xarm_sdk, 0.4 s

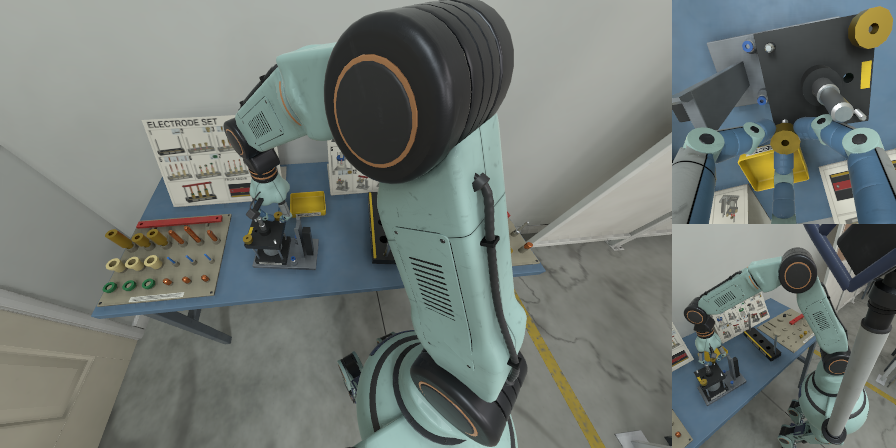R 459 170 1022, 0 1 -100, 92 40 0, 18, tips 0 -17 146, 16 9 146, -15 8 146. Base. Head -24 54. Camera 39 180 1520, 53 -24 -81, -41 -91 0
arm.set_servo_cartesian([459.3, 170.3, 1021.8, 179.9, -0.3, 113.6])
arm.set_gripper_position(110)
arm.move_thumb(0.0, -16.6, 145.7)
arm.move_index(16.0, 8.9, 145.9)
arm.move_middle(-14.6, 8.1, 146.3)
base.move(0.0, 0.0, 0.0)
head.move(-24.0, 54.3)

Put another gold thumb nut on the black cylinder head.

arm.set_servo_cartesian([458.8, 169.5, 1017.3, 179.9, -0.3, 113.6])
arm.set_gripper_position(21)
arm.move_thumb(1.0, -2.5, 138.7)
arm.move_index(-4.3, -1.8, 133.9)
arm.move_middle(3.4, -2.9, 135.6)
